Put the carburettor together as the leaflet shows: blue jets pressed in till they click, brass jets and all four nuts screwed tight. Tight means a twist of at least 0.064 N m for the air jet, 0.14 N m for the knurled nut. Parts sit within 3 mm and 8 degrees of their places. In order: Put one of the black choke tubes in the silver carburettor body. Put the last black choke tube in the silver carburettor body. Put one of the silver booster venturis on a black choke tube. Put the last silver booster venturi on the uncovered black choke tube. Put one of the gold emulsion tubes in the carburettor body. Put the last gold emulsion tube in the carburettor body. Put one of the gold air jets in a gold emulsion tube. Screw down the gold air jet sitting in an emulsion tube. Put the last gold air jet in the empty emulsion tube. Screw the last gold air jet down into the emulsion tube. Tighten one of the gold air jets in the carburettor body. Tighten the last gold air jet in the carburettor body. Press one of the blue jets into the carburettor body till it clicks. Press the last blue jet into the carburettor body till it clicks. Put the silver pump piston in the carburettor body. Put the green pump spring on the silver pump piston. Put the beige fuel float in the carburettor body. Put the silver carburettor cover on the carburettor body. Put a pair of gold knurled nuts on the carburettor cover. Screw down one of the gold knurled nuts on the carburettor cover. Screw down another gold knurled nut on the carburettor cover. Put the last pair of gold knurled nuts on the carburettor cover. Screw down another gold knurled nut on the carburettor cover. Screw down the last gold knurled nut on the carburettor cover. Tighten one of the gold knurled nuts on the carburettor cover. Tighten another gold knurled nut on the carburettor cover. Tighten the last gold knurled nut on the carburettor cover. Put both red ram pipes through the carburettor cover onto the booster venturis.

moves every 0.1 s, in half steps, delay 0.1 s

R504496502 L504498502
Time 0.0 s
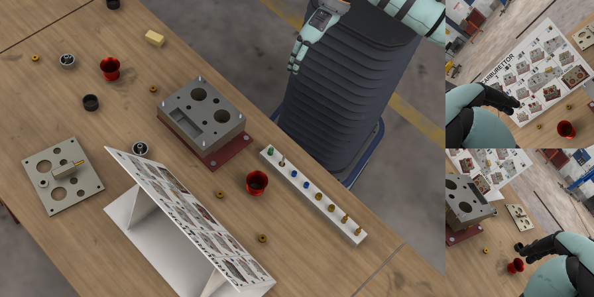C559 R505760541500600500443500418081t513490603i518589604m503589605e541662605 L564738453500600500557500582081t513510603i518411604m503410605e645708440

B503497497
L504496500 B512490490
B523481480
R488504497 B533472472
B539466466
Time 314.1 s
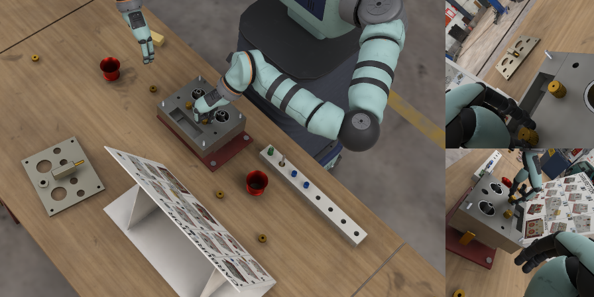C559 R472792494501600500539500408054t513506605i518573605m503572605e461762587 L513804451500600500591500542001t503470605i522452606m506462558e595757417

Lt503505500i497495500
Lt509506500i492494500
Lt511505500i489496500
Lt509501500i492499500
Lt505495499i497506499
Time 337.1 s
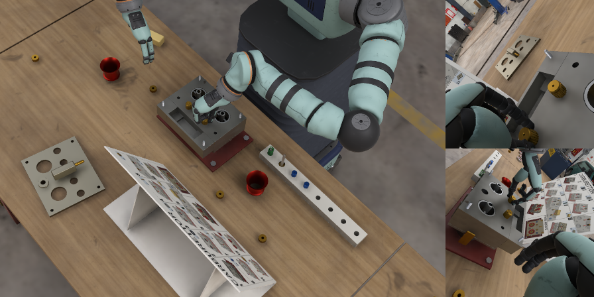C559 R472792494501600500539500408054t513506605i518573605m503572605e461762587 L513805451500600500591500542001t506471605i520453606m506462558e595757417

Lt495499499i503499499
Lt495501500i504498500
Lt499502500i502497500
Lt504505500i496494500
Lt510506500i491494500
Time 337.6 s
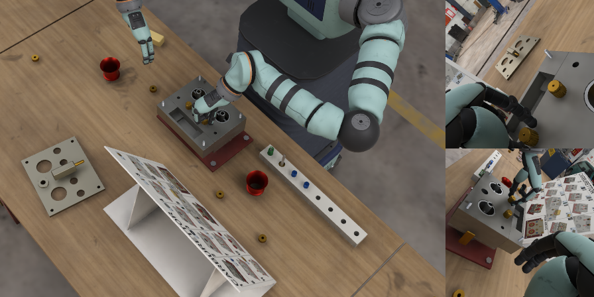C559 R472792494501600500539500408054t513506605i518573605m503572605e461762587 L513805451500600500591500542004t502472604i523450606m506462558e595757417

Lt511505500i489495500
Lt509500500i493500500
Lt505493499i498507499
Lt502488497i501513497
Lt501487497i502514497
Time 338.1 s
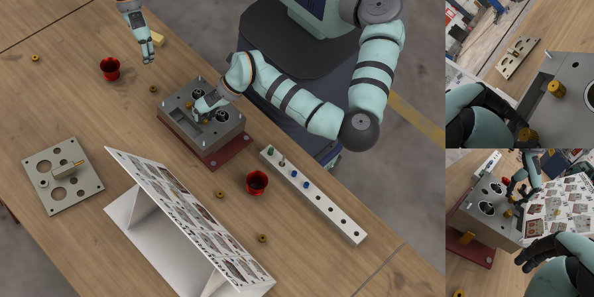C559 R472792494501600500539500408054t513506605i518573605m503572605e461762587 L513805451500600500591500542005t514473604i513449606m506462558e595757417

Lt498488497
Li502512496
Lt497488496
Lt498487496i503513495
Lt498486496
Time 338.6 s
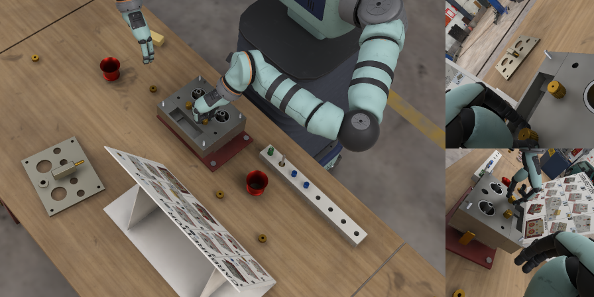C559 R472792494501600500539500408054t513506605i518573605m503572605e461762587 L513805452500600500591500542004t511473604i515450606m506462558e595757417

Li503513496
Lt499486497
Lt501486497i500513496
Lt502486497
Lt496498500i503500500
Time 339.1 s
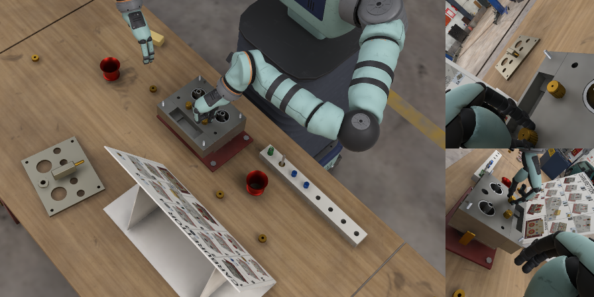C559 R472792494501600500539500408054t513506605i518573605m503572605e461762587 L513805452500600500591500542000t506470605i521454606m506462558e595757417

Lt494501500i504498500
Lt496502500i503497500
Lt501504499i498495499
Lt508505500i493494500
Lt511505500i489494500
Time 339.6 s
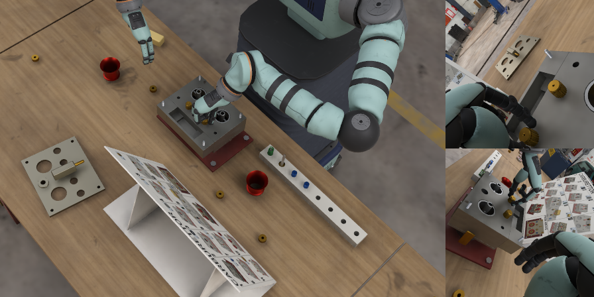C559 R472792494501600500539500408054t513506605i518573605m503572605e461762587 L513805451500600500591500542006t504474604i521449605m506462558e595757417

Lt510502499i492498500
Lt506497499i496504499
Lt503490498i500511498
Lt501487497i502514497
Lt498488497i502513497
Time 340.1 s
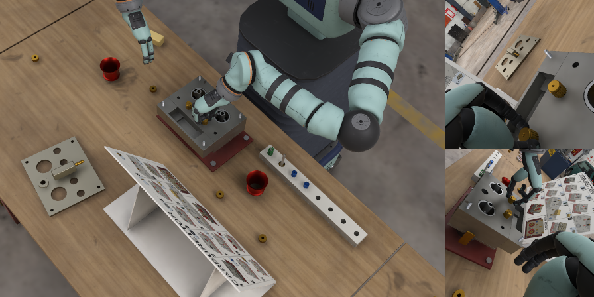C559 R472792494501600500539500408054t513506605i518573605m503572605e461762587 L513805451500600500591500542005t514473604i513449606m506462558e595757417

hold
Lt498488497i502512496
Lt498488497
Lt498487497i503513496
Lt498486497
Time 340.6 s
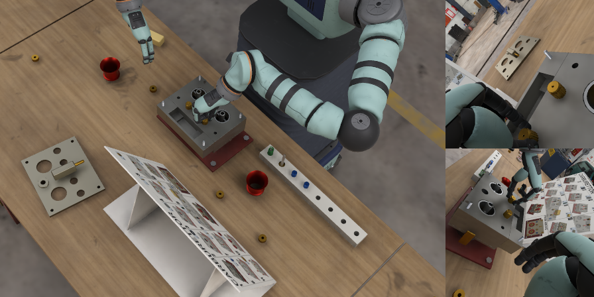C559 R472792494501600500539500408054t513506605i518573605m503572605e461762587 L513805452500600500591500542004t511472605i516450606m506462558e595757417

hold
Lt500486497i500513496
hold
Lt496497499i503502499
Lt494500499i504499499
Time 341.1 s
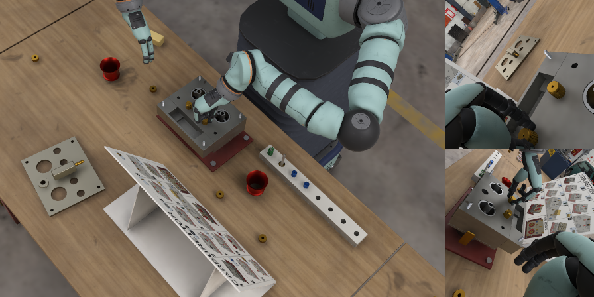C559 R472792494501600500539500408054t513506605i518573605m503572605e461762587 L513804452500600500591500542001t506471605i521453606m506462558e595757417

Lt495501499i504498499
Lt499503500i501496500
Lt505505500i495494500
Lt510506500i490494500
Lt511504500i490496500
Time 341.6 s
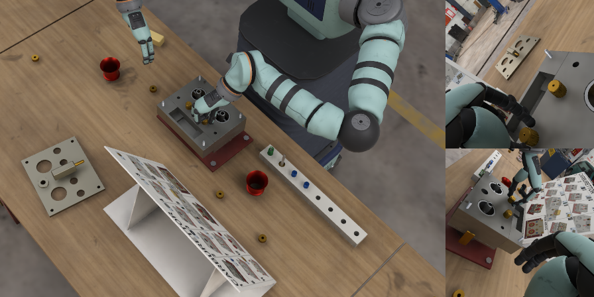C559 R472792494501600500539500408054t513506605i518573605m503572605e461762587 L513805451500600500591500542008t506475604i519447605m506462558e595757417

Lt508499499i494501500
Lt504492498i498508499
Lt501487497i501514497
Lt498488497i502514496
Lt498489497
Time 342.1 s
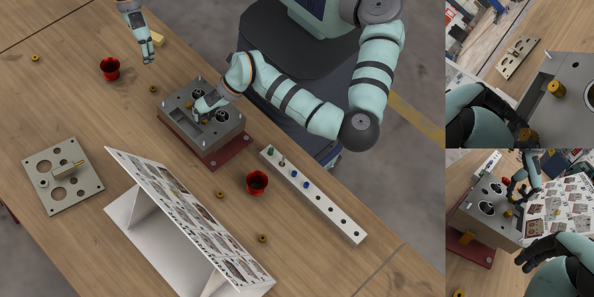C559 R472792494501600500539500408054t513506605i518573605m503572605e461762587 L513805451500600500591500542005t514473604i513449606m506462558e595757417

Lt498488497
L504498500t498488497i503512496
Lt498487497i503513496
Lt498487497i503513496
Lt499486497
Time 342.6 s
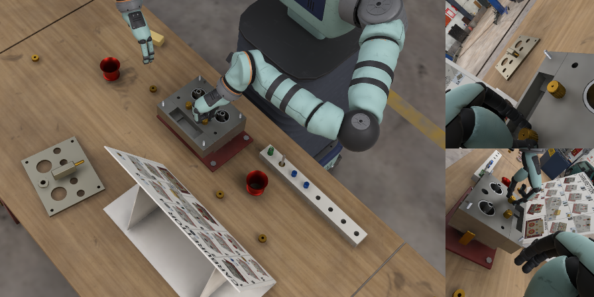C559 R472792494501600500539500408054t513506605i518573605m503572605e461762587 L513805452500600500591500542003t510472604i517450606m506462558e595757417

Li501513496
Lt500486497i500513496
Lt495497499i503503499
Lt494499499i504501499
Lt494500499i505499499
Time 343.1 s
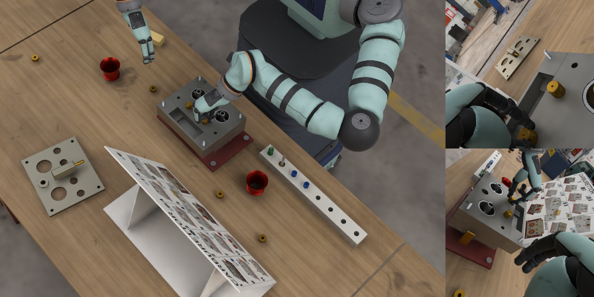C559 R472792494501600500539500408054t513506605i518573605m503572605e461762587 L513805452500600500591500542001t504471605i522452606m506462558e595757417

Lt497502500i502498500
Lt503505500i497495500
Lt509506500i492494500
Lt511505500i489495500
Lt509501499i492499500
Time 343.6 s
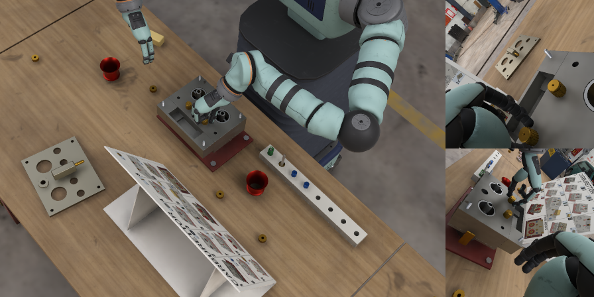C559 R472792494501600500539500408054t513506605i518573605m503572605e461762587 L513805451500600500591500542009t509476604i517446605m506462558e595757417

Lt505495499i497506499
Lt502489498i500512498
Lt501487497i502514497
Lt498488497
hold
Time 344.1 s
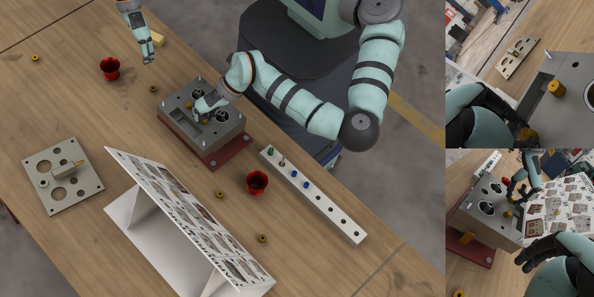C559 R472792494501600500539500408054t513506605i518573605m503572605e461762587 L513805451500600500591500542005t513473604i513449606m506462558e595757417

Lt498488497i503513496
Lt498488497
Lt498487497
Lt499486497i502513496
hold
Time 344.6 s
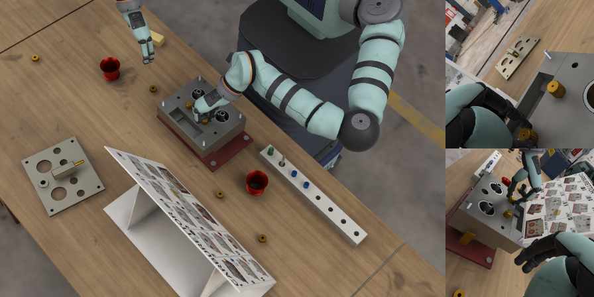C559 R472792494501600500539500408054t513506605i518573605m503572605e461762587 L513805452500600500591500542003t509472605i517450606m506462558e595757417

Li501513496
Lt502486497i499513496
Lt496498499i503501499
Lt494500499i504499499
Lt495501499i503498499
